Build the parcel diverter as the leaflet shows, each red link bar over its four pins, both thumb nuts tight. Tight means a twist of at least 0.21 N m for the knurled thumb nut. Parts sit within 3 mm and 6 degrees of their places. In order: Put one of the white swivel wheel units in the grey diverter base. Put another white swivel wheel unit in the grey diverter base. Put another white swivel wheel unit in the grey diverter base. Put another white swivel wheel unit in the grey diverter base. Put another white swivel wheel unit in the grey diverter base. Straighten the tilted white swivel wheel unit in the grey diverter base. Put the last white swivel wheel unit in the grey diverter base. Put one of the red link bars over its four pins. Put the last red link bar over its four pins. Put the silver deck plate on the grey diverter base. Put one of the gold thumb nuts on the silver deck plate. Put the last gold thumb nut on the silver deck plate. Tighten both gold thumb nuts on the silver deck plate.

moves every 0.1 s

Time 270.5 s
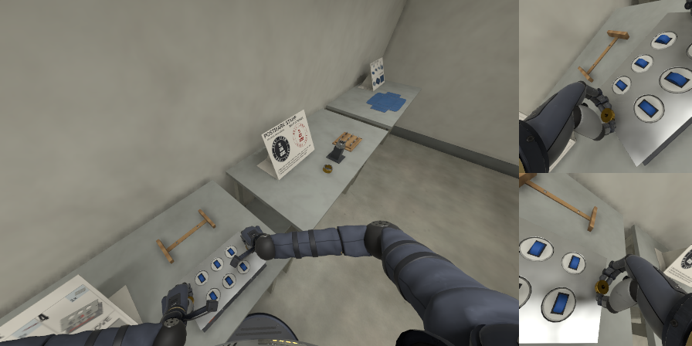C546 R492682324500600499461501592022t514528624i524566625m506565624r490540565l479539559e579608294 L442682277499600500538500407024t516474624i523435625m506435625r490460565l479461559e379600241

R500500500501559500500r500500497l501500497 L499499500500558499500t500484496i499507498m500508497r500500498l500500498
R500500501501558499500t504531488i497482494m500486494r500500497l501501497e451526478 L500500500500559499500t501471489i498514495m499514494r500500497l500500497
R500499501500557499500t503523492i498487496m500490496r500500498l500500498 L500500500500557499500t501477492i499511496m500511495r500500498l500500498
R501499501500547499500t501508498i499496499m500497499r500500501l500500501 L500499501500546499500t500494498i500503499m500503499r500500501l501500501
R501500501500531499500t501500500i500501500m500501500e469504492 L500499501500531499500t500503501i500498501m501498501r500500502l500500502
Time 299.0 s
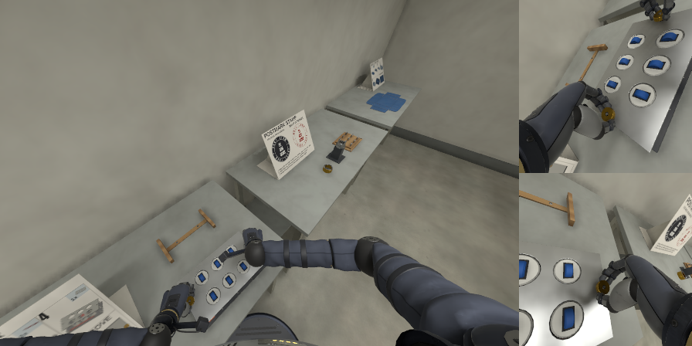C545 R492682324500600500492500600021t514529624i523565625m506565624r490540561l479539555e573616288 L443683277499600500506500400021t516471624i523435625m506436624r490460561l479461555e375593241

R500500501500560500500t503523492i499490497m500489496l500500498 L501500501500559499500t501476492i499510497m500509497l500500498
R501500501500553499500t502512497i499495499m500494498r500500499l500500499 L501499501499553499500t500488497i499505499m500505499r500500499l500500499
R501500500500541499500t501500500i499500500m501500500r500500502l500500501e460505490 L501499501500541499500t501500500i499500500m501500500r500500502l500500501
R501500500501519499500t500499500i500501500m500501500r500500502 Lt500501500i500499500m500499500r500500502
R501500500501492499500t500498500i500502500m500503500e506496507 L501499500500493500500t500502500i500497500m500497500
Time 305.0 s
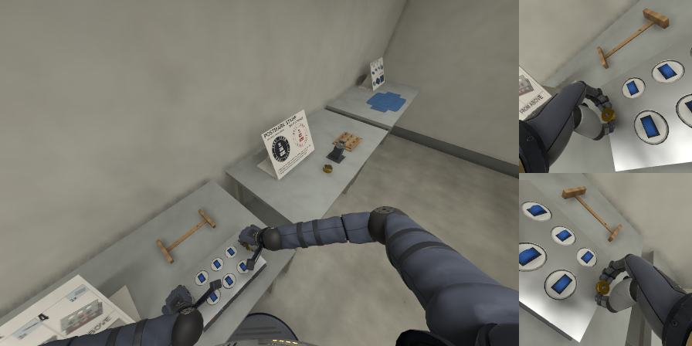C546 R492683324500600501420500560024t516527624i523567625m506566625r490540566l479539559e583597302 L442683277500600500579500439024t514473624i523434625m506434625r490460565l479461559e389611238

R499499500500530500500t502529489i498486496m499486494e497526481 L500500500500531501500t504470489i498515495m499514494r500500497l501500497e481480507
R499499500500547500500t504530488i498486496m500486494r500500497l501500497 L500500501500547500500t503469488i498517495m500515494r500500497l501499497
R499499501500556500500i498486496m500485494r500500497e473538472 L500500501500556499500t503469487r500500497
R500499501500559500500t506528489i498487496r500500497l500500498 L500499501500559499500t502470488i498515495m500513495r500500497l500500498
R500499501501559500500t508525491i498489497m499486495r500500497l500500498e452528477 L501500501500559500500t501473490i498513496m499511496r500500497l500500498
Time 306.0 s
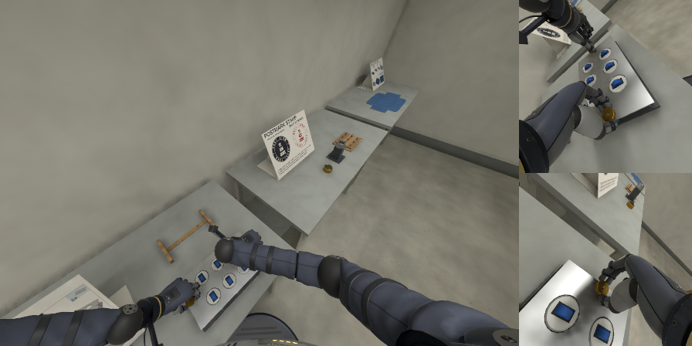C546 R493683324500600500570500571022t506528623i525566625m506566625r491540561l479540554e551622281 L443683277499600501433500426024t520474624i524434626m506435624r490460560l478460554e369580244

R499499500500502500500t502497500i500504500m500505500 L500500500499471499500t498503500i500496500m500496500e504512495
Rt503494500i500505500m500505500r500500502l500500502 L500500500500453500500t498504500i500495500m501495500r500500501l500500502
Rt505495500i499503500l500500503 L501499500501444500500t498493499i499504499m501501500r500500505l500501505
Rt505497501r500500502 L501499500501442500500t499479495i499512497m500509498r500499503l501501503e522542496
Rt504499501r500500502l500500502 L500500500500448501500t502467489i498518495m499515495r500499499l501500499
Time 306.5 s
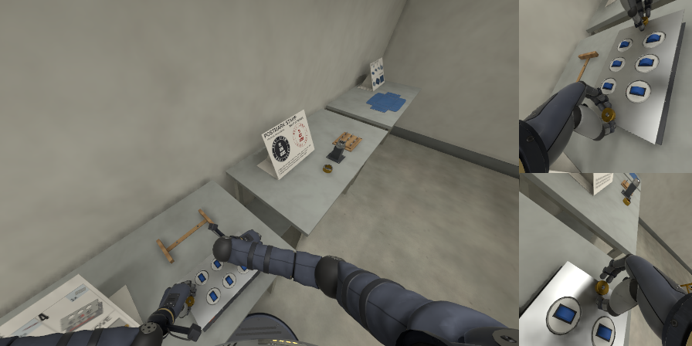C546 R493682324500600500571500570034t512522623i524571625m506571625r491540562l479540557e550622281 L443683277501600500501500400026t516474624i523433625m507432624r490460564l478461558e376594241

Rl500500502 L500500501500460501500t504467487i498517495m499514495r500500497
Ri500501500r500500502 Lt508467487m499515494r500500497
L499500500500507501500t511468487r500500497l500500498
Rr499501502 L499500501500530501500t513472490i497513496m500512495l500499498
Rl500499501 L500500501500547500500t511477493i497511497m500509497r500500497l500499498
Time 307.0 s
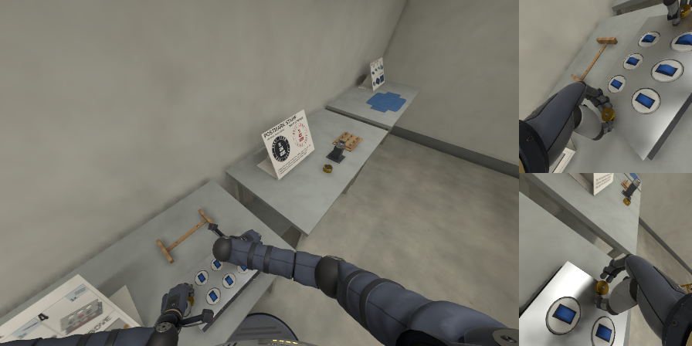C546 R492682324500600500571500570035t514521624i524572625m506572625r490540565l478540559e550622281 L442683277500600500525500403021t513472624i525436625m505436624r491460560l479460554e378597240

Rt501500500 L501500501500556500500t508481494i498509497m501506498l500499498e477458508
L502500501500559500500t503485495i498508497m501503499r499499498l500499498
L503500500499552499500t498492498i500505499m500501500r500499500l500500499
L503499499499540499500t493500500i501501500m500499500r500500501l500501501
R501500500500493500500 Lt493503501i501498501m500499500l500500501
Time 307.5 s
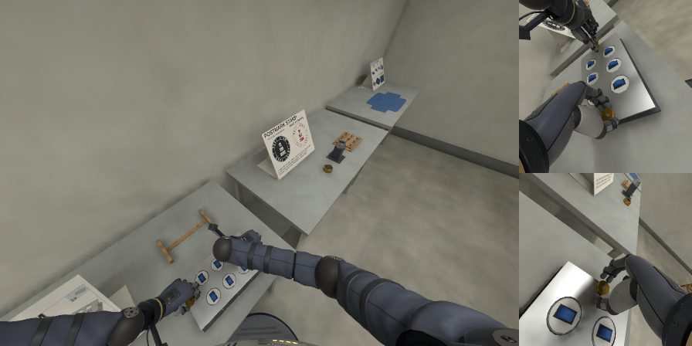C546 R493682324500600500571500570035t515521624i524572625m506572625r490540566l478539560e550622280 L443683277499600500440500420020t524471624i524436625m505436624r490459558l478459552e370580244

R500500500500482500500 L499500500500493500500t493504500i500496500m500498499l500500501
R500500500500474500500 L498500501500476500500t495503500i500495500m500497500
R500500500500472500500 L500500500500471500500t497505500i500494500m500494500r500500502l500500502e504513494
R501500500500478500500t500505500i500493500m500496500 L501500500500478500500t498494499i499504499m501500500r500500507l501502506
R501500500500489500500i500491500 L501500500500490500500t500479495i498512497m501508498r500500505l501501504
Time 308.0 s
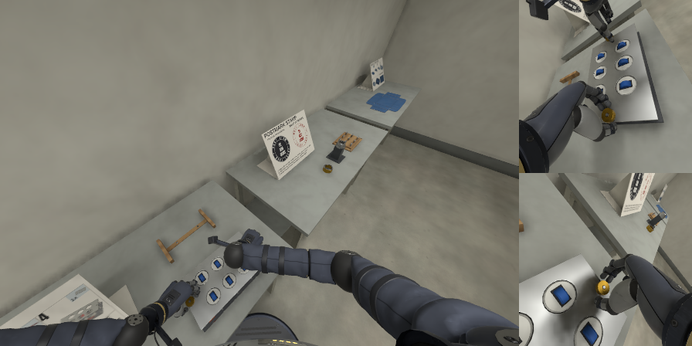C546 R492683324500600500537500593033t515522624i524571625m506571625r490540566l478539560e561620284 L443682277500600500462500407031t516477624i524430625m506430624r490460561l478460556e371584242

Rt500505500i500496500m500496500 Lt499495500i500505500m501503501r500500505l501501504
Rt500504500i500501500m500496500 Lt499500500i500498500m500498501l500500502
Rt500499500m500496501 Lt501487497i499505499m500503499r499500500l500499500
Rt501506499i499497500m500499500 Lt503473491i498512497m499510496r500500497l500500497
R501500500t502519495i499490498m500493497r500500497l501501498 Lt504466486i498516495m499514494r500500497l501500497
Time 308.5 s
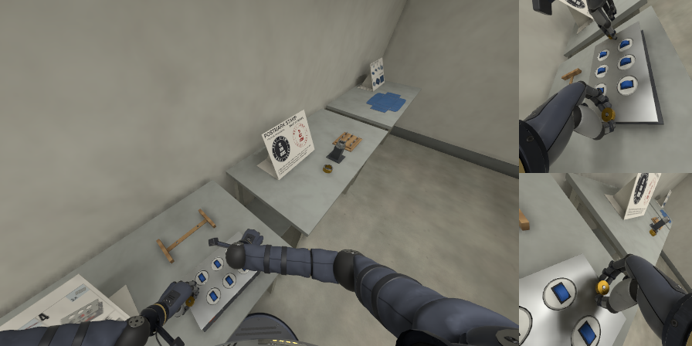C546 R492682324500600500534499594026t515526624i524567625m506566626r490540566l478539560e562620284 L443683277500600500464500407023t515472624i523435625m506434624r490460565l479460558e371585242

Rt504531488i498485495m499487493 Lr500500497l501500497
R500500500500507500500t504533486i498483494m499485493r500500497l501501497e494500500 L500500501501506500500t504466486i498517494m500514494r500500497
R500500501500519500500t504533486i497482494m499484493r500500497 L500500501501518500500l500500498
R500499501500526500500m500485494r500500497l501500498 L500500501500526500500t504468487m500514495r500500497l500500498
R501499501500529500500t508531487r500500497l500500498 L501500501499529500500t502470488i498515495m500512496l500500498
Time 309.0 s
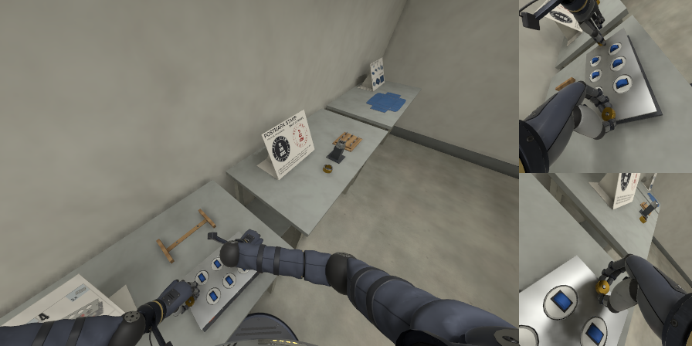C546 R492683324500600500555500583020t511529624i524565625m506565624r490540562l479540556e556621282 L443683277500600500444500417021t519471624i524435625m506436624r490460560l479460554e370581243

R502500500500523500500t509529489i497485495m500486495r500500497l500500498 L502500500500523500500t499472489m500510496r500499497l500499498
Rt510525491i498488496m500488495l500500498 L502499499t495473490i498514495m500507497l500499498
R503499499500503500500t512521493i498491497m500490496r500501497l500501498 L502499499500503500500t492476491i498513496m500505498
Rt513518495i498493498m499492497l500501498 Lt491477492i498512496m500504498r499499499l500499499
R502500499t513516495i498494498m499493497r500501498l500501498 Lt490478492l500499499
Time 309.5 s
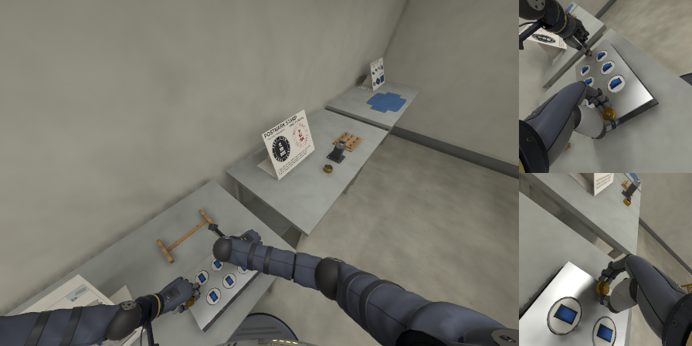C546 R493682324500600501571500570020t510529624i525564625m507566625r490541558l478541553e550622280 L443683277500600500428500430020t522471624i523435625m505437624r490459557l479459552e369579245

R501500499500505500500t512514496i498494498r500501498e497496506 L502500499500505500500t490479493
R502500499500513500500l500501499e490492511 L502500499500514500500r500499499
R502500500499514500500t509520494i497490497m499490496r500501499 L502500500500515500500t490478492i499514496m501506498
R502500500499508500500t509525492i497488496m499487495r500501500e493496504 L502500500500508500500t489476491r500499499
Rt510528490i497486496m499487495
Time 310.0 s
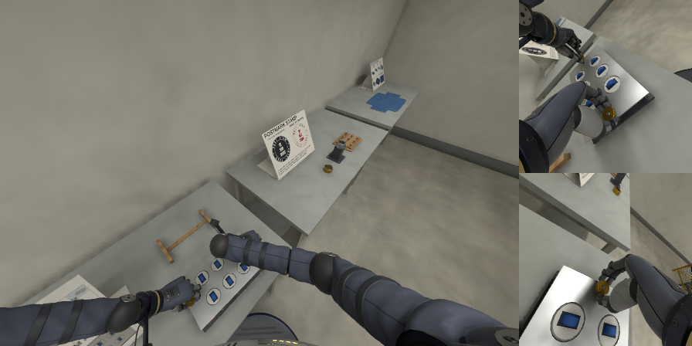C546 R493683323500600500581500559022t513528624i524565625m506565624r490542556l478542551e547620283 L443683277499600500419500442021t522471624i523434625m505437624r490458556l478458551e369577247

Rt510528490 Lt489474490i499515495m501506498
Rt510527490m500490496 Lt488475491
Rt510525491i497486495m501491497 L502500499499506499500
Rt510523492i497487496m501492497 L503500499499515500500t488476491i498513496m501506498
Rt510522493i497488496m500493497 L502500499500516500500
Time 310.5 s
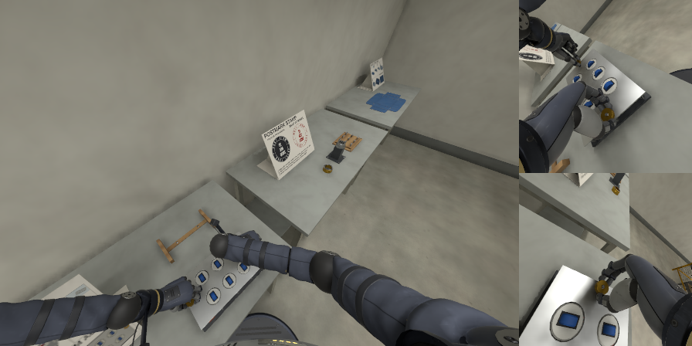C545 R493683324500600500581500558021t514528624i525565625m506564624r490542556l478542551e547620283 L443683276500600499413500450020t517471624i524438624m506434625r490457556l478458551e369576251

Rt509520493 Lt491478492i498507498
Rt509520494i497489497m500494498
Rt509519494 Lt490479492
Lt490480493
Rt505510498i499494499m500497499 Lt495490497i500504499m500505498
Rt499500500i500499500m499500500 Lt501500500i500501500m500501500
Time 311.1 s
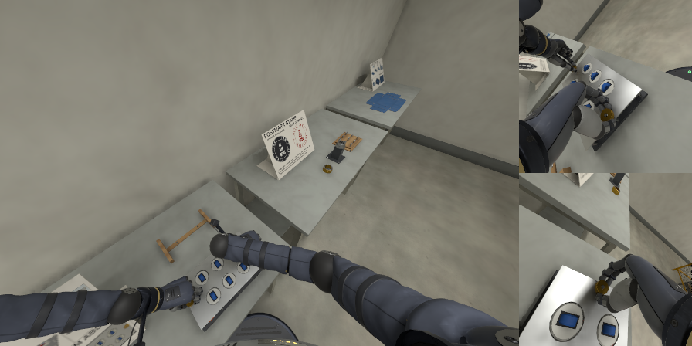C545 R493683324500600500581500558022t514528624i523566626m506564625r490542556l478542551e547620284 L443683276500600500410500456021t517472624i524437625m506434625r490457556l478458551e369575253

Rt500499500i500501500m500501500 Lt500501500i500498500m500498500
Rt501498500i500503500m500503500 Lt498502500i500497500m500497500
Rt501497500i500504500m500504500 Lt498503500i500496500m500495500
Rt502493500i500508500m500509500r500499502l500499501 Lt497508499i500492500m500492500r500501502l500501501
Rt501491499i500508499m500509500r500499504l501498505 Lt497510499i500491500m500493500r500503503l501503503
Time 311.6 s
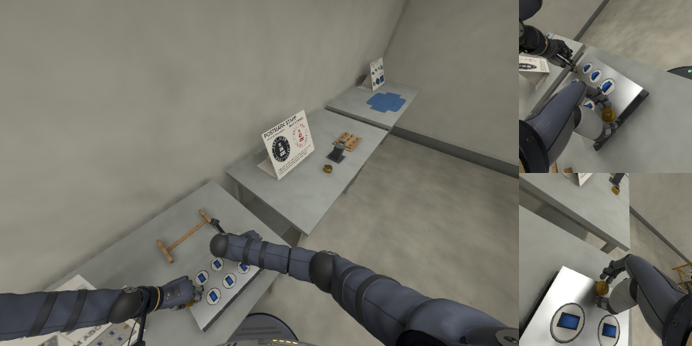C546 R493683324500600500581500558036t514521624i524572626m506571625r490542557l478541552e547620283 L443683277500600500410500456036t517479624i524430625m506427625r490458557l478459552e370575253

Rt501494500l500499503 Lt498507500r500502506l501502505
Rr500499506l501498503 Lt498502500i500496500r500501504
Ri500501500l501498503 Lr500500503l500500502
R500495500t500501500r500499505 L500495500r500500502l500500502
R500488500r500500502e503495510 L500485500r500500502
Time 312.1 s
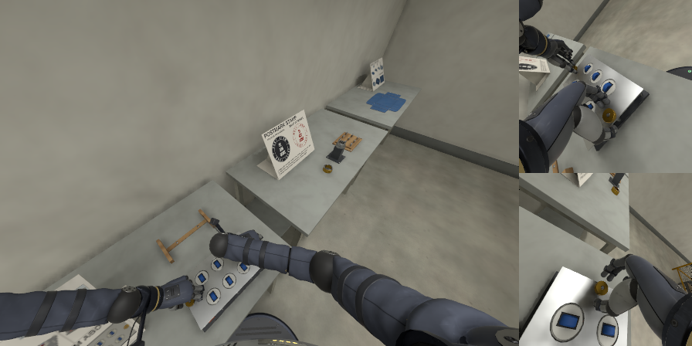C546 R493681324500600500581500558044t515517624i524577625m506576625r490540565l479538557e547619283 L443681277500600500410500457044t515483624i524424625m506424625r490460563l478461557e369575253

R504481500t500499500i500501500m500502500r500500502l500500501e509490518 L500476497t500502501i500497501m501497500r500500502l500500502
R511476500t500499500l500500501e516488519 L501468494r500500502l500500502
R519475500t500497500i500503500m500503500e523491515 L501464490t500506500i500494500m500494500r500500502
R527476500l500501501e529493511 L501463486
R532478501t500496500i500504500m500504500e534484519 L502468485t500505500i500495500m500495500l501500501e494480473
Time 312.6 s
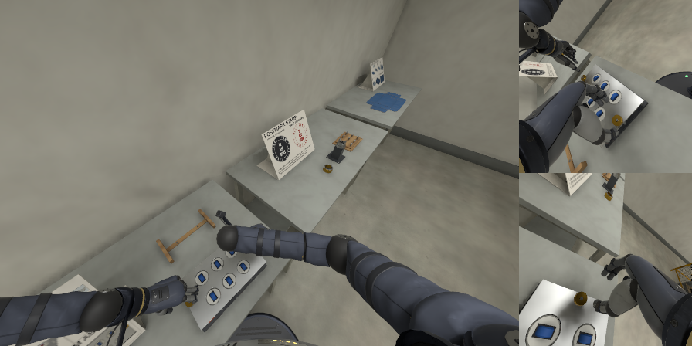C546 R502668324500600500581500558049t515515624i524579625m506579625r490540566l479539559e558614291 L443662272500600501410500456056t515488624i524418625m506418625r490460566l478461559e365561247

R534479501l500501501e536473526 L502477488e496488474
R534480502t500496500i500504500m500504500e534471524 L501487493e498494483
R531482502e530475517 L500494498
R525485502t500497500e524481510 L500499500
R518489501e517487506
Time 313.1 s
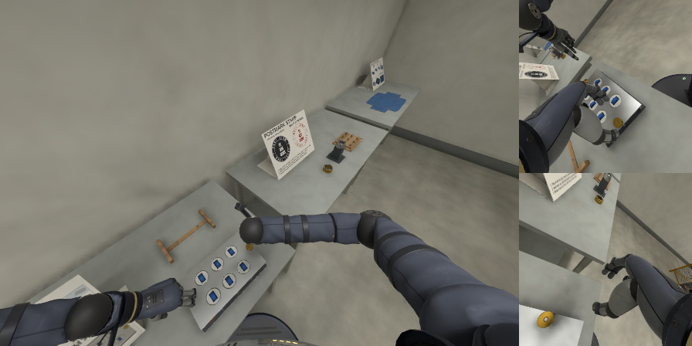C546 R518658324500600500581500558058t514510624i524584625m506584625r490540566l479539560e575601302 L443657269500600500410500456060t515491625i524416626m506416625r490460566l479461560e364558239

R511494501e510493503
Re503497501
R500499500
hold
R500500500
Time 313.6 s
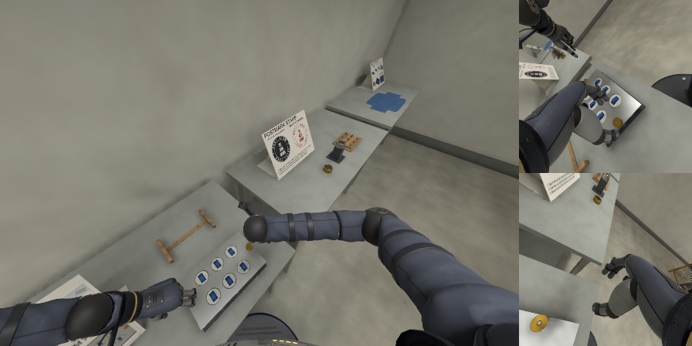C546 R520657324500600500581500558059t514509624i524584625m506584625r490540566l479539560e578599302 L443658269500600500410500456060t515491625i524416626m506416625r490460566l479461560e364558239

hold
hold
hold
hold
hold
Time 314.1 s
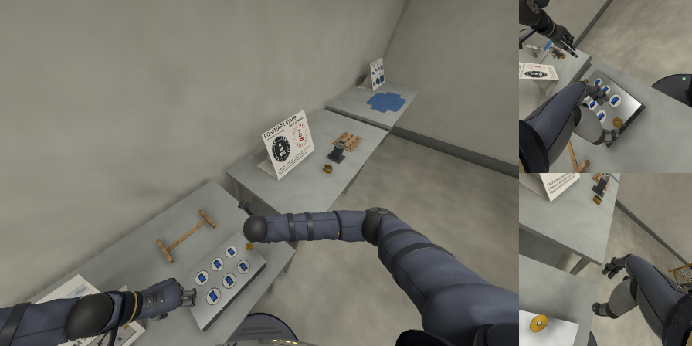C546 R520657325500600500581500558059t514509624i524584625m506584625r490540566l479539560e578599302 L443658269500600500410500456060t515491625i524416626m506416625r490460566l479461560e364558239

hold
hold
hold
hold
hold
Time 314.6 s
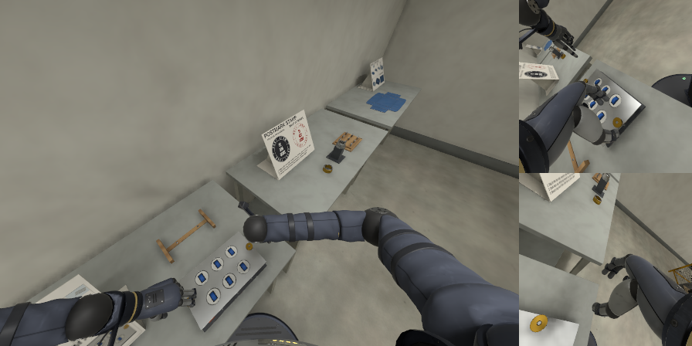C546 R520657325500600500581500558059t514509624i524584625m506584625r490540566l479539560e578599302 L443658269500600500410500456060t515491625i524416626m506416625r490460566l479461560e364558239

done
